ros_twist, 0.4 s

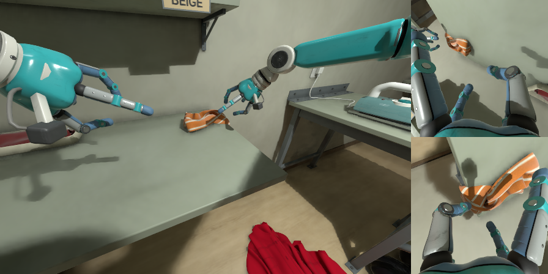R 622 -283 837, 51 41 -76, 64 41 65, 42, tips 0 -28 123, 96 0 108, 0 28 123, -96 0 108. L 464 69 928, 62 -45 -64, -52 38 -76, 40, tips 0 27 123, 96 0 109, 0 -26 123, -93 0 111. Base. Head -18 32. Camera 162 -28 1022, 81 -26 -53, -31 -95 0

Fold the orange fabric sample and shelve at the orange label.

right_twist: {linear: {x: 0.059, y: 0.075, z: 0.005}, angular: {x: -0.28, y: 0.29, z: -0.43}}
right_gripper: {position: 0.045}
right_thumb: {thumb_x: 0.000, thumb_y: 0.000, thumb_z: 0.000}
right_index: {index_x: 0.000, index_y: 0.000, index_z: 0.000}
right_middle: {middle_x: 0.000, middle_y: 0.000, middle_z: 0.000}
right_ring: {ring_x: 0.000, ring_y: 0.000, ring_z: 0.000}
left_twist: {linear: {x: 0.000, y: 0.000, z: 0.000}, angular: {x: 0.00, y: 0.00, z: 0.00}}
left_gripper: {position: 0.040}
left_thumb: {thumb_x: 0.000, thumb_y: 0.000, thumb_z: 0.000}
left_index: {index_x: 0.000, index_y: 0.000, index_z: 0.000}
left_middle: {middle_x: 0.000, middle_y: 0.000, middle_z: 0.000}
left_ring: {ring_x: 0.000, ring_y: 0.000, ring_z: 0.000}
cmd_vel: {linear: {x: 0.000, y: 0.000}, angular: {z: 0.000}}
head: {pan: 0.00, tilt: 0.00}
